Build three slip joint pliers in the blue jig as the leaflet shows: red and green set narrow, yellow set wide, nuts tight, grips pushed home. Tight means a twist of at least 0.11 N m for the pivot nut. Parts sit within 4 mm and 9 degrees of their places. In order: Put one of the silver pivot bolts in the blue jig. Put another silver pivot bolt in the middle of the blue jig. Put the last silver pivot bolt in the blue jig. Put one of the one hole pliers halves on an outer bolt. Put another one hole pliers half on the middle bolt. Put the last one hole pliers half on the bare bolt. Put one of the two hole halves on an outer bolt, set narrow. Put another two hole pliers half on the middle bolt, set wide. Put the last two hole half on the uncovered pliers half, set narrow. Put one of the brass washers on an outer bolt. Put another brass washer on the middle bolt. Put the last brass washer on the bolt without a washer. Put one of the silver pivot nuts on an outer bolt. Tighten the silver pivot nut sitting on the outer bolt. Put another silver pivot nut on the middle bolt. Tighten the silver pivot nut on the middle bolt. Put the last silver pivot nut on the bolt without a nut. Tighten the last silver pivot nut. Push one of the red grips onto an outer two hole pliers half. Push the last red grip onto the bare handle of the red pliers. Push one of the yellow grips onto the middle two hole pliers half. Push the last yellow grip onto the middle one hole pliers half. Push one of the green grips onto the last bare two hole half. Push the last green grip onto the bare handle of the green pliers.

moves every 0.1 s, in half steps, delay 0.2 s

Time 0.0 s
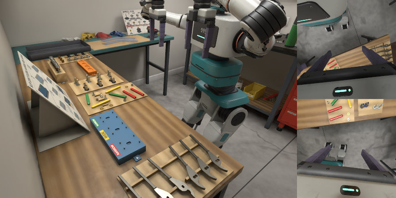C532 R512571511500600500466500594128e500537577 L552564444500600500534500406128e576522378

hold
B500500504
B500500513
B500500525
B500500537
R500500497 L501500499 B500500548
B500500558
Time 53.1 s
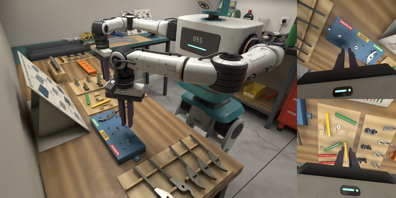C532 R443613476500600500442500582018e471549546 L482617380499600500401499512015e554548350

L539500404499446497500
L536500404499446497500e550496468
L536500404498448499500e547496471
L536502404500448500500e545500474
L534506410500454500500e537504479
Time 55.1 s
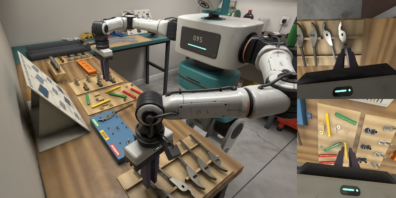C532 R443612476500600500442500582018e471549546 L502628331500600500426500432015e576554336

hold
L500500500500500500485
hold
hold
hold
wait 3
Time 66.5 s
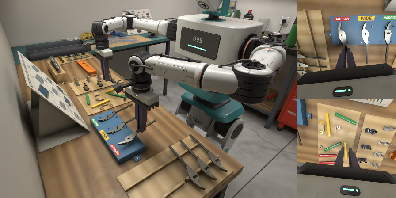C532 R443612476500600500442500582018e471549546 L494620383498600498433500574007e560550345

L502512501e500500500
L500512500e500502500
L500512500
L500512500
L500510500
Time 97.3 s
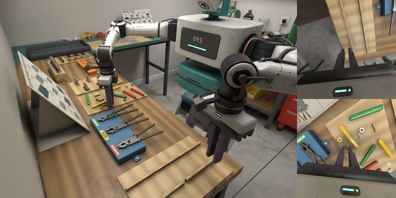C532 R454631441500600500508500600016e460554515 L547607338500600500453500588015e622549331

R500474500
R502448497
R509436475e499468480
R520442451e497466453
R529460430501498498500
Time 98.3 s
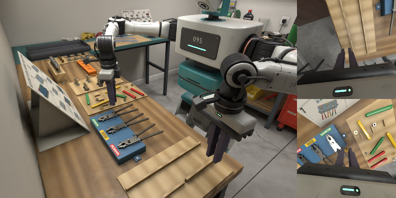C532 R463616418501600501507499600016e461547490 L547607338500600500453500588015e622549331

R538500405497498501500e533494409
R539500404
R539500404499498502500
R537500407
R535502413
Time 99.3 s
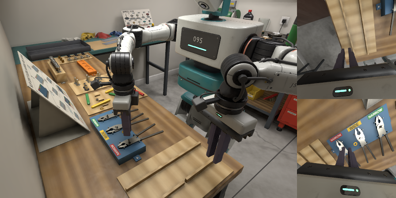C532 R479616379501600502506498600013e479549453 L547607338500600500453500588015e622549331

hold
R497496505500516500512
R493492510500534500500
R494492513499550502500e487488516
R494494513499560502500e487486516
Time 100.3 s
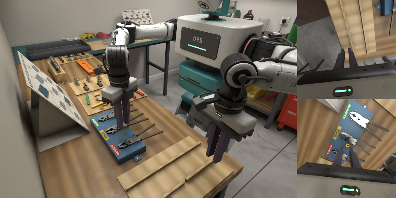C532 R477615384500600500567500575025e474547459 L547607338500600500453500588015e622549331

R493520515501514498500
R496514509
hold
hold
R500500500
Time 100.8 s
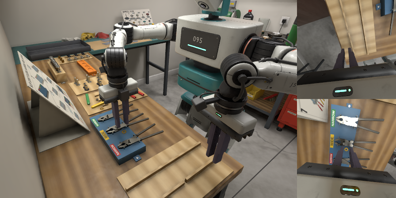C532 R476617387500600500581500558025e472548462 L547607338500600500453500588015e622549331

R501502498
R504514493
R510528488
R507536490
R502536497e502510501
R500522500
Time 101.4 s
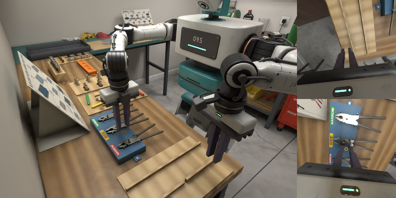C532 R477622385500600501581499559025e474551460 L547607338500600500453500588015e622549331

R500506500
hold
hold
R500502500500502500488
hold
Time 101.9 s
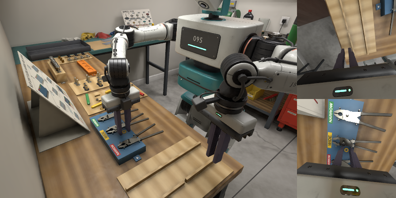C532 R477625385500600500581500559024e474551460 L547607338500600500453500588015e622548331

R500502500500500500500
hold
hold
hold
hold
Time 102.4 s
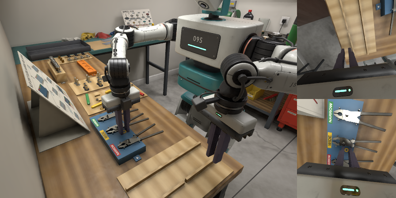C532 R477625385500600500581500558016e474551460 L547607338500600500453500588015e622548331

hold
R500482500
R501460498
R509452479
R517460459
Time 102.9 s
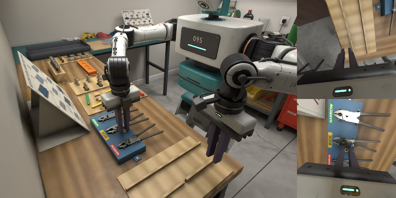C532 R477621385500600500581500558016e474549460 L547607338500600500453500588015e622548331

R524478441
R525500435
R519518453
R509526475
R501518491
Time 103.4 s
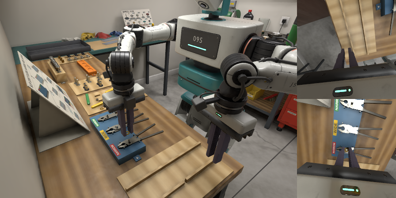C532 R483617371500600501581499558016e487549446 L548607338500600500453500588015e622548331

hold
hold
hold
R498502499
hold
R500506500
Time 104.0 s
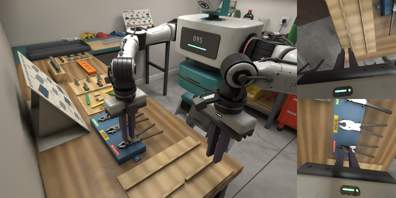C532 R483620370500600500581500558016e487551445 L547607338500600500453500588015e622548331

R502508501
R500508500
R500508500
R500510500
R500508500
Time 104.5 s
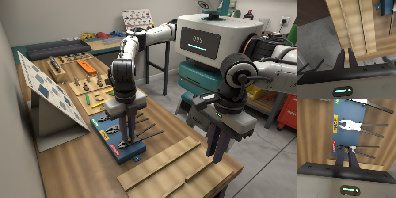C532 R483622370500600500581500558012e487552445 L547607338500600500453500588015e622548331

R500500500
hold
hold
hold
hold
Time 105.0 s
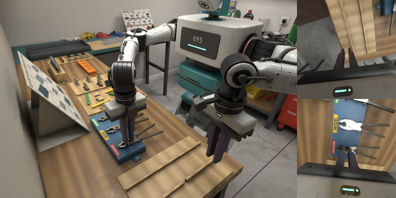C532 R483622370500600500581500558012e487552445 L547607338500600500453500588015e622548331

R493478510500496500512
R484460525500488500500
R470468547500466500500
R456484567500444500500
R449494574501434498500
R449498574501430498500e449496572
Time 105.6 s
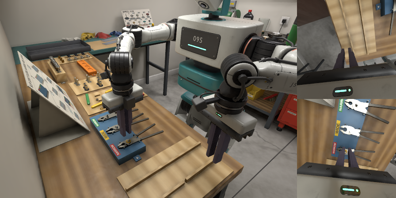C532 R478616378499600500569501572024e477549456 L548607338500600500453500588015e622548331

R452500574501430498500e456494572
R452500574500430500500e461494570
R452500574502430501500e467504569
R452500574503430499500e473504571
R452502574503430499500e478500571
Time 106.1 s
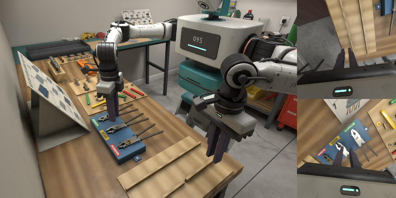C532 R463615401499600499502501600024e465548477 L547607338500600500453500588015e622548331

R450500573503430499500
R450500573503430499500
R452506574500430500500
R455512569500434500500
R460522562502444501500
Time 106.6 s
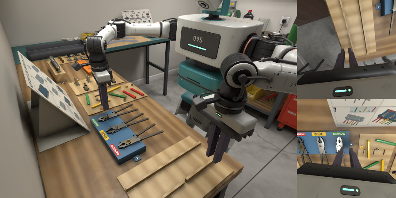C532 R450616419500600500444500583024e460550496 L547607338500600500453500588015e622548331

R473532542502462501500
R485536523501482498500e498510518
R493524510501494498500
hold
hold
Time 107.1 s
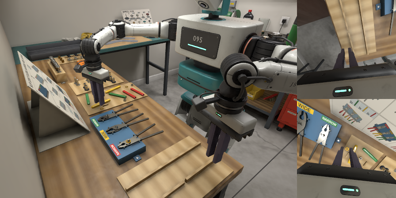C532 R443623432501600500418501557024e459553505 L547607338500600500453500588015e622548331

hold
R503516507
R507532512
R506536509
R502532504
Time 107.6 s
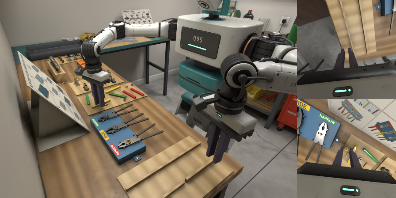C532 R443627433500600500418500557024e459554506 L547607338500600500453500588015e622548331

R499520502
R500506500499500502500
hold
hold
hold
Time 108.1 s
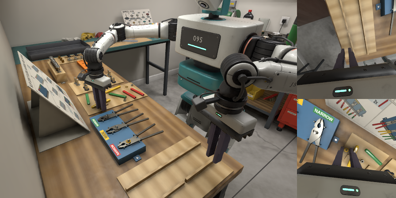C532 R444631433500600500418500557024e459556507 L547607338500600500453500588015e622548331

R500502500500500500490
hold
hold
hold
hold
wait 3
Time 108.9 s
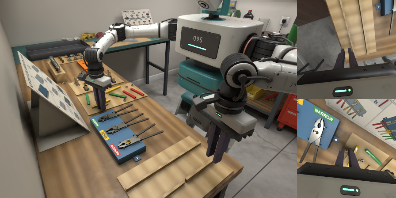C532 R444631433500600500418500557016e459556507 L547607338500600500453500588015e622548331

R500476500
R502450497
R512436477500500500500
R526440457e500468460 Le500502500
R536458437
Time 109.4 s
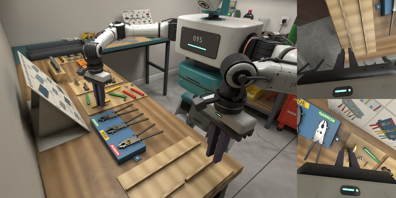C532 R445622432500600500418500557016e459553506 L547607338500600500453500588015e622548331

R545480424500502500500
R550492416
R549498413500502500500
R549502413e523496413
R550502416e528492416
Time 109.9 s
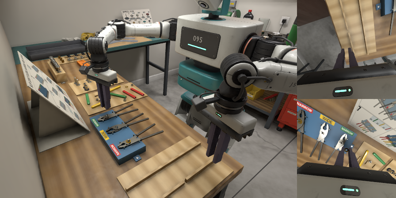C532 R458616408500600500418500558016e462550485 L547607338500600500453500588015e622549331

R546500422
R540504431
R529514447500502500500
R519520467
R509514487497500501500
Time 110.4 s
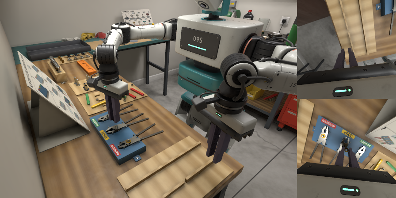C532 R469618391500600501419499559016e470550465 L547607338500600500453500588015e622549331

hold
hold
hold
R501502498
hold
R500504500
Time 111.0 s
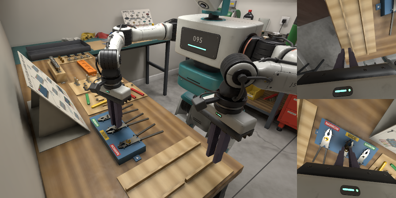C532 R470620389500600500419500559016e471551464 L547607338500600500453500588015e622549331

R498508499
R500510500
R500510500
R500510500
R500508500
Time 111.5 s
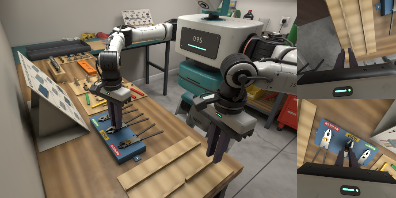C532 R470622389500600500419500558016e471552464 L547607338500600500453500588015e622549331

R500506500
hold
hold
hold
R500498500500500500509
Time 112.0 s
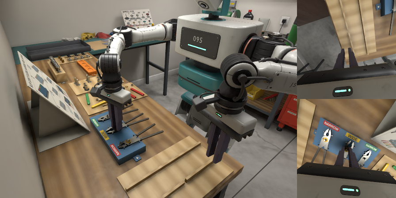C532 R470623389500600500419500558016e471553464 L547607338500600500453500588015e622549331

hold
R500500500
hold
hold
hold
hold
